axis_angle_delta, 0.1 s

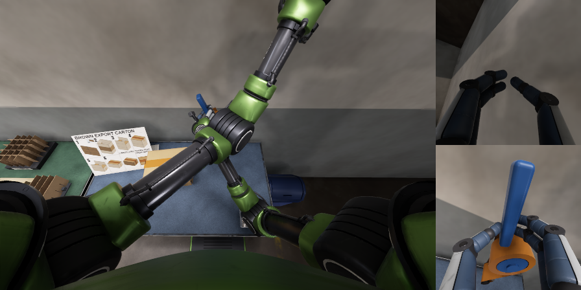R 632 58 451, 98 -12 -14, -1 -81 59, 17, tips 0 -18 145, 12 19 146, -12 14 147. L 680 -277 752, 47 -58 -67, 78 62 1, 6, tips 0 12 145, 12 -11 147, -12 -11 146. Base. Head 0 57. Camera 106 0 960, 54 0 -84, 0 -100 0

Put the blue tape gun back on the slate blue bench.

right position: -1.2 -4.8 -3.4; rotation: 0.88 0.44 0.16 9.1; gripper: 0.2; thumb: 0.0 2.2 -1.0; index: 0.0 -2.4 -1.1; middle: 0.0 -1.2 -0.4
left position: 0.0 -0.1 0.0; rotation: 0.99 -0.04 0.10 0.1; gripper: 0.6; thumb: 0.0 0.0 0.0; index: 0.0 -0.1 0.0; middle: 0.0 0.0 0.0
base: 0.0 0.0 0.0
head: 0.2 0.0
